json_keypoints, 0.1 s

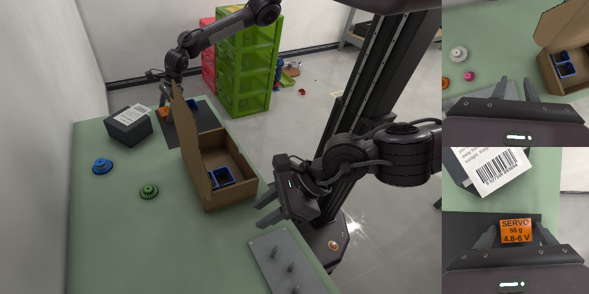R 508 -358 822, 34 3 -94, 11 -99 1, 84. L 425 239 934, 54 -20 -82, -35 -94 0, 36. Base. Camera 612 465 1396, -28 -67 -69, -93 38 0
{"right": {"points": [467.7, -362.3, 934.4, 502.4, -306.4, 821.3, 514.3, -410.2, 821.9]}, "left": {"points": [361.0, 263.0, 1031.9, 415.8, 212.8, 933.6, 435.1, 264.9, 933.6]}, "base": [0.0, 0.0, 0.000]}

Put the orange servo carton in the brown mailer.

{"right": {"points": [467.3, -362.0, 934.9, 504.3, -326.1, 821.9, 511.6, -390.2, 822.3]}, "left": {"points": [360.9, 262.9, 1032.0, 415.7, 212.7, 933.8, 435.0, 264.8, 933.6]}, "base": [-0.1, -0.2, 0.000]}
